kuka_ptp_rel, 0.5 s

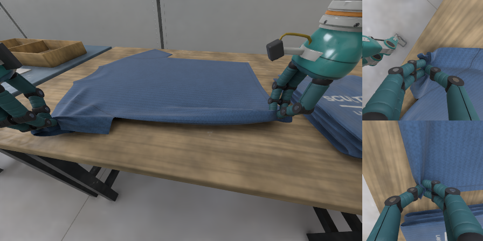R joints 80 43 -75 95 82 -82 56, 459 -97 51, 0 0 -100, 98 21 0, 0, tips 0 -6 145, 12 7 146, -12 7 146. L joints -40 130 13 137 -96 39 104, 240 355 51, 0 0 -100, 71 70 0, 0, tips 0 12 145, 12 -2 146, -12 -2 147. Torso joints 487. Base. Head 22 45. Camera 187 31 225, 65 26 -71, 37 -93 0

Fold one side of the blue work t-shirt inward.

R: PTP_REL {A1 0.08, A2 -0.97, A3 -0.12, A4 -2.14, A5 0.30, A6 -0.01, A7 -1.21}
L: PTP_REL {A1 -1.65, A2 1.29, A3 1.12, A4 -1.69, A5 1.90, A6 -1.07, A7 -1.53}
L: GRIP(0.4)
SET_base({forward -99.1, left -20.2, turn_left 0.00})
